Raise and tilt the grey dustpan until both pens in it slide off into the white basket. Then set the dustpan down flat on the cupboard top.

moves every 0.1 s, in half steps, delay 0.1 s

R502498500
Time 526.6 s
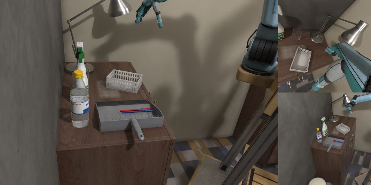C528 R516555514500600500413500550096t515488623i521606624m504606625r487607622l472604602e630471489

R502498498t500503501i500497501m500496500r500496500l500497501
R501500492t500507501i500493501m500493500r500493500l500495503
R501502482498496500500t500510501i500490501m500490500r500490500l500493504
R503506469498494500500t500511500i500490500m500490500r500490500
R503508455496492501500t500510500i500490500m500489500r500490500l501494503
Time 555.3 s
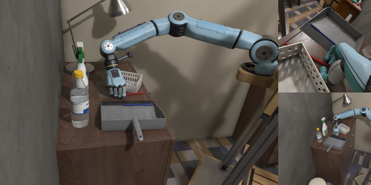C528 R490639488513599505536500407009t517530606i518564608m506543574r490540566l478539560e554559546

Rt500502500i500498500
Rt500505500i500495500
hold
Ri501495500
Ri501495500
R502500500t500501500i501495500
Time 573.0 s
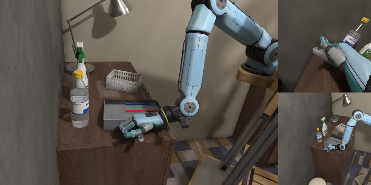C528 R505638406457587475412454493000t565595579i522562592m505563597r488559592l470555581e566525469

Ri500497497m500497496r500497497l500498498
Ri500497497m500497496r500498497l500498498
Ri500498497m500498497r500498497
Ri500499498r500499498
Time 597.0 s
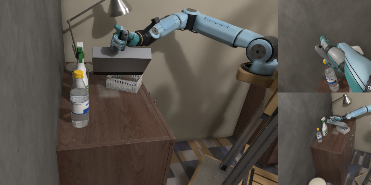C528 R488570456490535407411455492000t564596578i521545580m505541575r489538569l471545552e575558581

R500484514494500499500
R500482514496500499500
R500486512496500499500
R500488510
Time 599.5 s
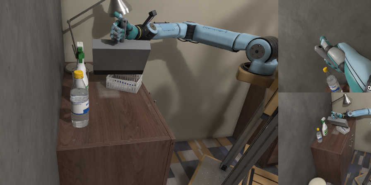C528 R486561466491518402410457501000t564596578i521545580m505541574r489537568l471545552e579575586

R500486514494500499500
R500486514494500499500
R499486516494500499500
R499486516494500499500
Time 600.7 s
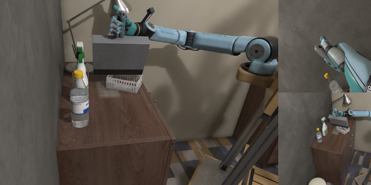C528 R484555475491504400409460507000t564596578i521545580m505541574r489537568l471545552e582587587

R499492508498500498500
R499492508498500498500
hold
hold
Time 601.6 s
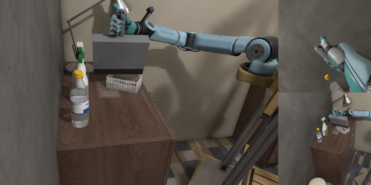C528 R484554477491501400408461508000t564596578i521545580m505541574r489537568l471545552e582589587

R506500485506500501500
R507500481508500501500
R508504474511500502500
R511504468512498502500
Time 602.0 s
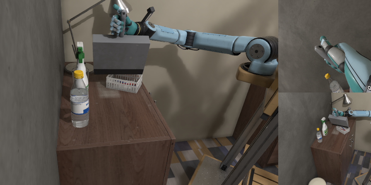C528 R485554474491504400409460507000t564596578i521545580m505541574r489537568l471545552e582587587

R512506464515498504500
R513508457517498503500
R515510453519500503500
R518512447521500503500
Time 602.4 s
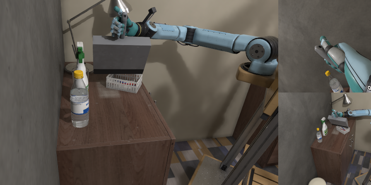C528 R486556468492511401409458503000t565596578i521545580m505541574r489537568l471545552e580580587

R519514442521500505500
R518518436523498504500
R519522432525498504500
R523524427525498506500
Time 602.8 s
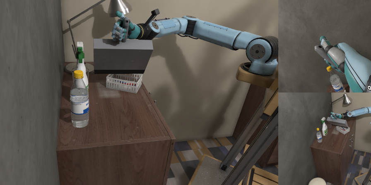C528 R489560458492522403410456497000t565596578i521545580m505541574r489537568l471545552e577567584

R524528425527498506500
R524532423527498506500
R526536423529500505500
R526540421529500505500
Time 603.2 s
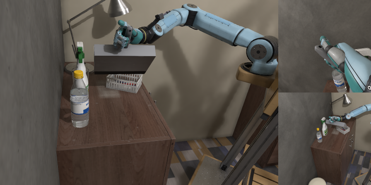C528 R492566446493536407412454490000t565596578i521545580m505541574r489537568l471545552e573551577

R527544419530498507500
R527550419530498507500
R528554421532498507500
R528556423532500507500
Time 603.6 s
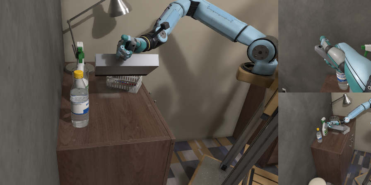C528 R496575432492549413413454482000t564596578i521545580m505541574r489537568l471545552e569535563

R526558425532500507500
R525562427530498507500
R523564429530498507500
R524568433530498507500
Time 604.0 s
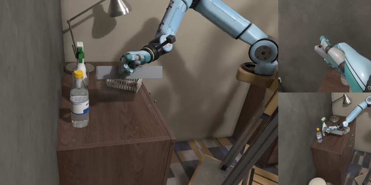C528 R500586420491562422415454473000t565596578i521545580m505541574r489537568l471545552e565523545

R524568437528500508500
R523570444528500508500
R522572448527500506500
R521572452525498506500
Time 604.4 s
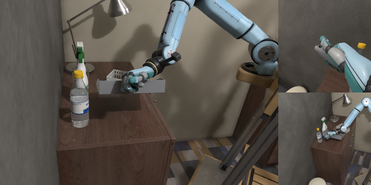C528 R504599409489573432417456466000t565596578i521545580m505541575r489537568l471545552e563518526

R519572456525498506500
R516570463523500506500
R517568467521500507500
R514566473519500505500
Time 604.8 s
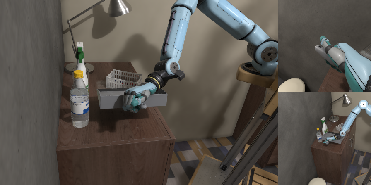C528 R506612402487580442419458460000t565596578i521545580m505541575r489537568l471545552e561518511

R513564478519500505500
R509558482517500503500
R510554484515500504500
R508550489513500504500
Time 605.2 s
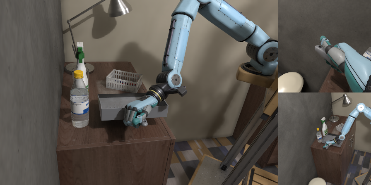C528 R508623399486585449420460456000t565596578i521545580m505541575r489537568l471545552e560522500

R507544491
R505536495509500503500
R504530497
R504522497
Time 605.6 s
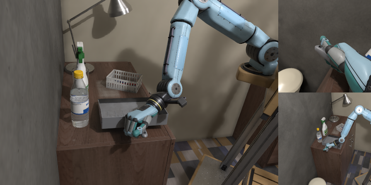C528 R508631397485587452420461454000t565596578i521545580m505541575r489537568l471545552e558526495

R504520497504500501500
R504514499
R502510500
R502506502
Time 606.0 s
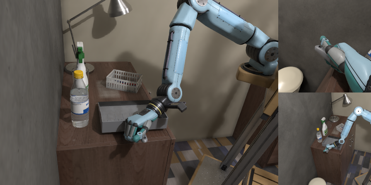C528 R509635397484587453420461454000t565596578i521545580m505541575r489537568l471545552e557529493

R502502500
hold
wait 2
R502498502
R502502502
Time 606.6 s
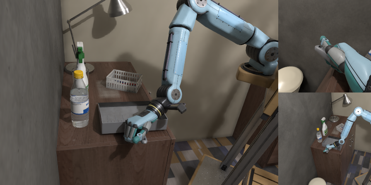C528 R509636397484587453420461454000t565596578i521545580m505541575r489537568l471545552e557530492

R502504502
R502506502
R502506500
R502506500
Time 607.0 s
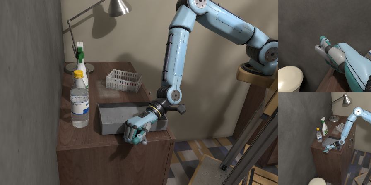C528 R509637397484587453420461454000t565596578i521545580m505541575r489537568l471545552e556530492

R502504500
R502504502
R502504502
R502506502
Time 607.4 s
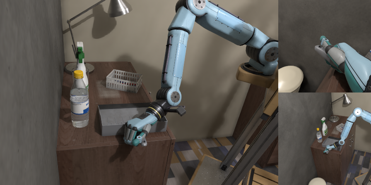C528 R509639397484587453420461454000t565596578i521545580m505541574r489537568l471545552e556532492

R502496500l500500499
hold
hold
hold
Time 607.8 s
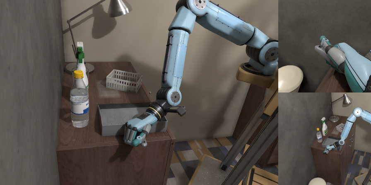C528 R509639397484587454420461454000t565596578i521545580m505541574r489537568l471545551e556531492

hold
hold
R502496502500500500500t499500502i500500499m500501500r500501501l500499502
Ri500508510m500511518r500510518l501500518
Ri501526521m500533533r499527532l499511532
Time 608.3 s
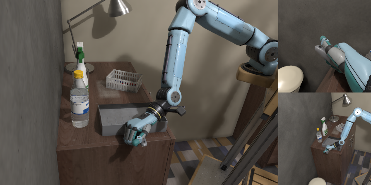C528 R509639397484587453420461454000t565596578i521545580m505541575r489537569l471545552e556532492

R502500500t499500501i501533521m501536530r498536529l498521534
Ri501525512r498530518l497521520
Ri502513504m499513505
Rm499508502r500507503l499507502
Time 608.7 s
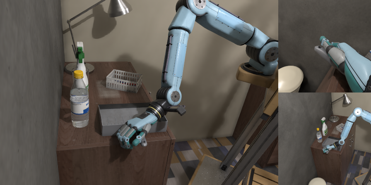C528 R509638397484587453420461454000t565596579i522576604m505576609r487572603l469561589e556531492

Rt499499501
hold
hold
hold
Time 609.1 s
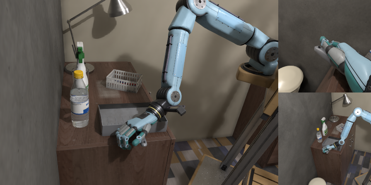C528 R509638397484587453420461454000t564596580i524580605m504584611r487578606l468568591e556531492

Rt500500501
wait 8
Rt500501500
hold
hold
Rt495502499
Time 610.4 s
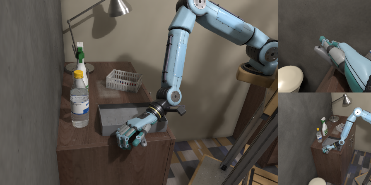C528 R509638397484587453420461454000t565596580i524580605m504584611r487578606l468568591e556531492

Rt494503499
Rt497501500
Rt502498501
Rt503497501
Rt504497501
Rt504497501
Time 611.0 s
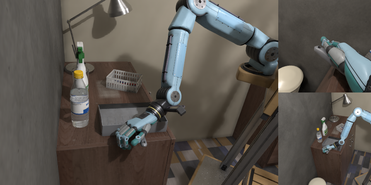C528 R509638397484587453420461454000t562597579i524580605m504584611r487578606l468568591e556531492

Rt504497501
R502498500
hold
R502496502t501499500
Rt501499500
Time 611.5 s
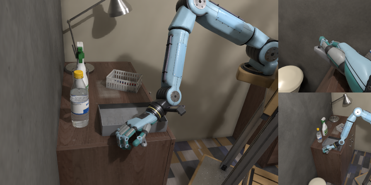C528 R509638397485587453420461454000t566594580i524580605m504584611r487578606l468568591e556531492

hold
R502498500
Rt498502500
hold
Rt500501500
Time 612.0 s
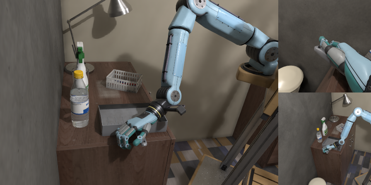C528 R509638397485587453420461454000t566594580i524580605m504584611r487578606l468568591e556531492

Rt499501500
Re488518526
Re479534546
Rt499500501e473548559
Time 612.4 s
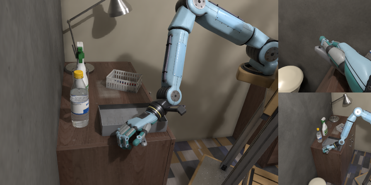C528 R509638397484587453420461454000t565596579i524580605m504584611r487578606l468568591e556532493

Rt498500501e473554561
Re474560565
R500496500
R502492500
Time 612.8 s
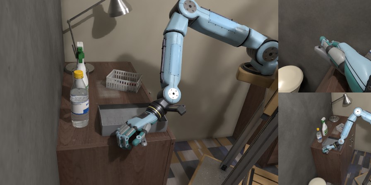C528 R509638397484587454420461454000t564596580i524580605m504584611r487578606l468568591e552540503

R502486500e498504514
R502478500e502494510
R502468500t501500500e505482507
R502458500e511466504
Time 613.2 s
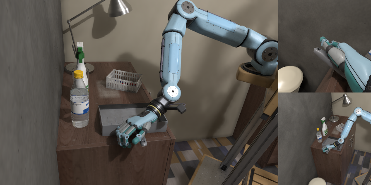C528 R509636397484587453420461454000t564596580i524580605m504584611r487578606l468568591e551542507

R502450500e514458502
R502444500t500500499e518450501
R504438499
R504432499502500500500
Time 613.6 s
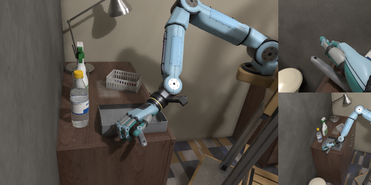C528 R509628397484587453420461454000t564596580i524580605m504584611r487578606l468568591e553535507

R504428499504504497500
R506426497508506497500
R510426496510510496500
R512426496514514496500
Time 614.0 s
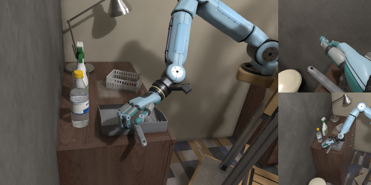C528 R509616397485588456419463455000t564595579i524580605m504584611r487578606l468568591e558523505

R515428495515516494500
R517430493517518491500
R521432493519520491500
R523434490519520491500
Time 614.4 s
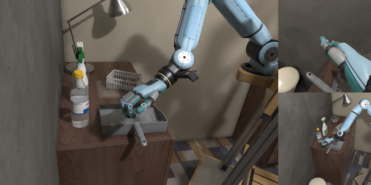C528 R511605396485593465413471460000t564595579i524580605m504584611r487578606l468568591e571506495

R525438490521522493500e607428412
R524444488521522493500e600444417
R528452487519522491500e584460432
R528458485519520491500
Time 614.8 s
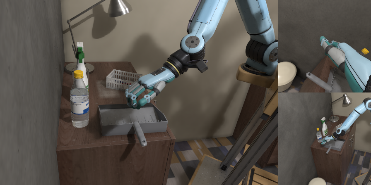C528 R515596395486597478407480469000t564595579i524580605m504584611r487578606l468568591e588493480

R528466487519518493500
R529474489517516493500
R529480491515514492500
R525484494513512494500
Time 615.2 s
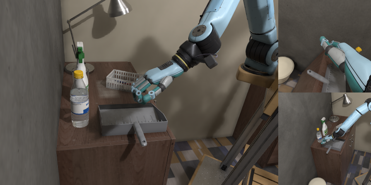C528 R519590393489599489404487477000t564595579i524580605m504584611r487578606l468568591e596490473

R519488495509510494500
R514492496506508497500
R508496499504504497500
hold
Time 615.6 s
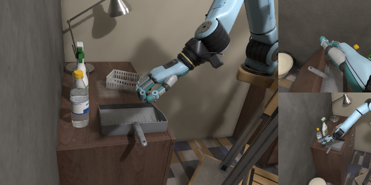C528 R522588392492599494402491482000t564595579i524580605m504584611r487578606l468568591e597490472

hold
hold
hold
hold
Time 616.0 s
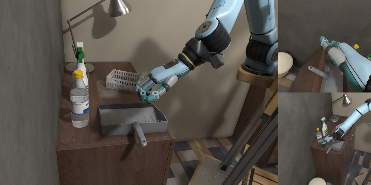C528 R523588392492600495402491482000t564595579i524580605m504584611r487578606l468568591e597490472

hold
hold
hold
hold
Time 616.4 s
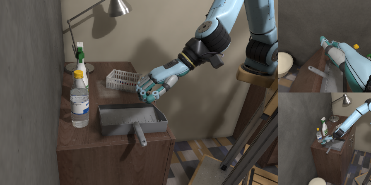C528 R523588392492600495402491482000t564595579i524580605m504584611r487578606l468568591e597490472

hold
hold
hold
hold
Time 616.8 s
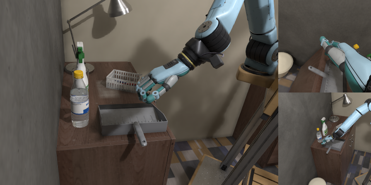C528 R523588392492600495402491482000t564595579i524580605m504584611r487578606l468568591e597490472

done
